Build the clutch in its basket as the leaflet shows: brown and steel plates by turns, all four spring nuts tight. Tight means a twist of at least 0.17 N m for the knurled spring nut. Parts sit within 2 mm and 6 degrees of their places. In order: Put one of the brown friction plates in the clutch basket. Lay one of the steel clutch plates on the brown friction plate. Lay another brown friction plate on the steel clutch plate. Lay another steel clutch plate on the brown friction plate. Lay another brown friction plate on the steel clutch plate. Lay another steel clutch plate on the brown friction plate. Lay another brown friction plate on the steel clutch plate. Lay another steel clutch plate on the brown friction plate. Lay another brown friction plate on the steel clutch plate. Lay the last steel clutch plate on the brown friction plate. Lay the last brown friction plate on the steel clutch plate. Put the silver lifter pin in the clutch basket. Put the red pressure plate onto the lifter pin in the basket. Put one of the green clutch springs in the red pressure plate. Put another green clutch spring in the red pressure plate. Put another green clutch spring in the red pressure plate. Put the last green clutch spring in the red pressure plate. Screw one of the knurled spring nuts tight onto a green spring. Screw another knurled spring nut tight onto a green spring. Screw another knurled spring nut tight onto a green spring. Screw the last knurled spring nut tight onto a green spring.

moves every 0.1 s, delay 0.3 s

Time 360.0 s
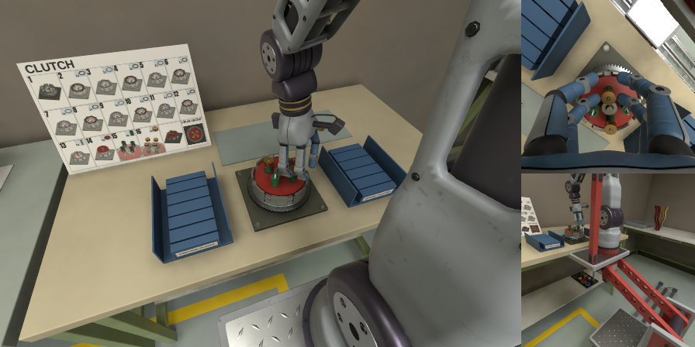C549 R529598342521598493473499404025t518479647i518520646m482521647r482479647e538468285 E481549

R499503504500463500500m500495500r500501500
R499502502500481500500t500505500i500496500m500495500
R500501500500494500500t500505500i500496500m500499500
Rt500505500i500496500
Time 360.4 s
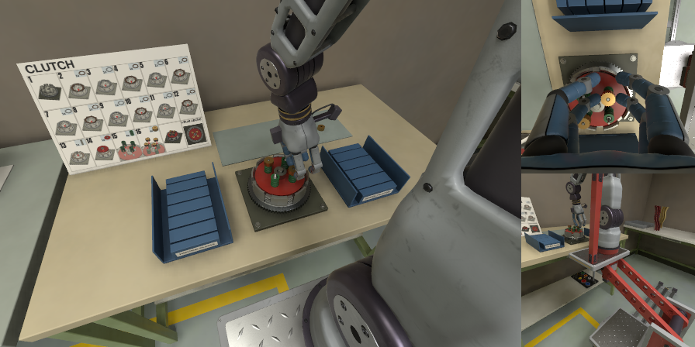C549 R529599345520598509542500409018t518483647i518517646m482518647r482481647e539467281 E481549

Rt500505500i500496500m500500499
Rt500505500i500496500
Rt500505500i500496500
Rt500505500i500496500
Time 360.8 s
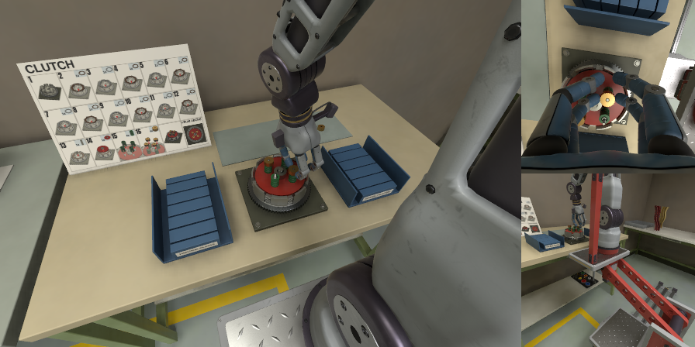C549 R529599345520598510547500412008t518489647i518513646m482518647r482479647e539467281 E481549

Ri500496500
Ri500496500
R500500498500514500500i500495500
R501500496500536500500t500505498i500493497m500493498r500509497
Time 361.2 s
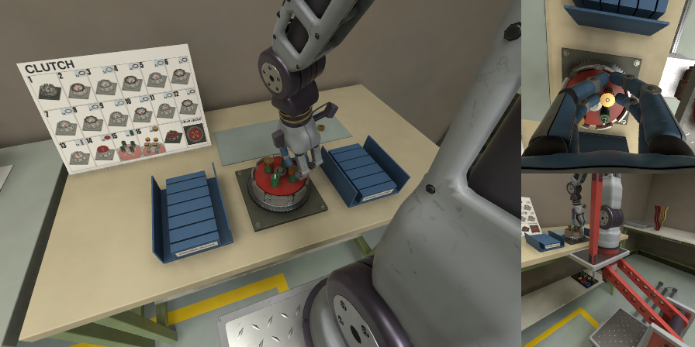C549 R529599345520597510546500411000t518495647i518509647m482518646r482479647e539467281 E481549

R500500494500553500500t500517491i500477487m500476490r500526489
R500500493500559500500t501528481i500463472m500461476r500542475
R499500493500559500500t501534474i500456461m500453466r500549465
R498500495500559500500i500456462
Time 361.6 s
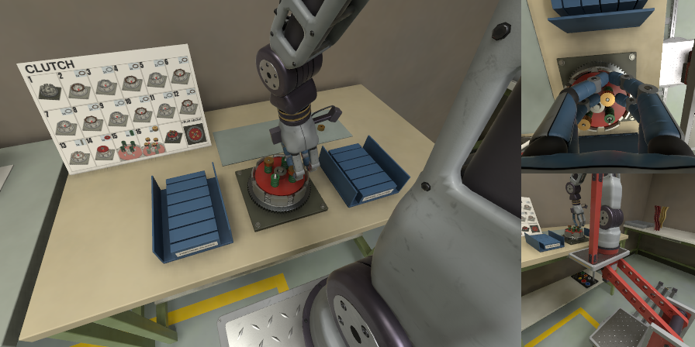C549 R529599343522598501507500400000t518496647i518507646m482517646r482481647e538468284 E481549

R496500495499559500500t500532475r500547466
R495500496499559500500
R495500497500559500500
R494499498500559500500
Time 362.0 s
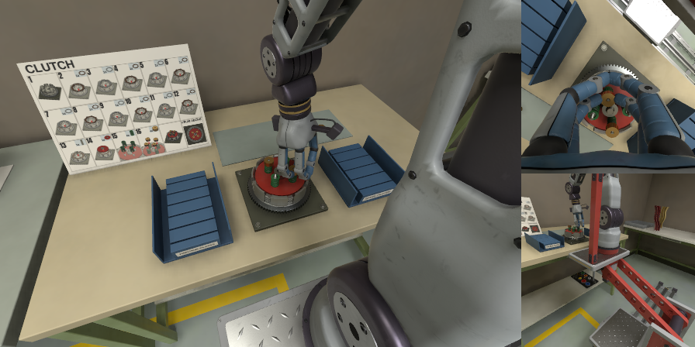C549 R528600340516597484431500427000t519497645i518506646m482516646r482483646e537469289 E481549

R494499499500559500500r500546467
R494500501500559500500
R495500502500559500500
R496499503500559500500
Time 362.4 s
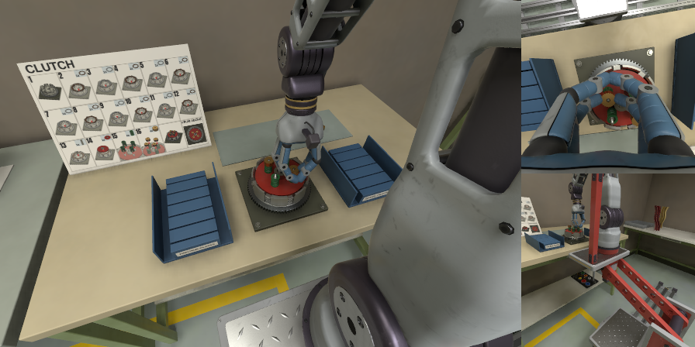C549 R525599339502597477400500490000t518498645i518506646m482516646r482483646e539469291 E481549

R497499504500559500500
R497499505500559500500r500546467
R499499506501559499500
R500499507501560499500
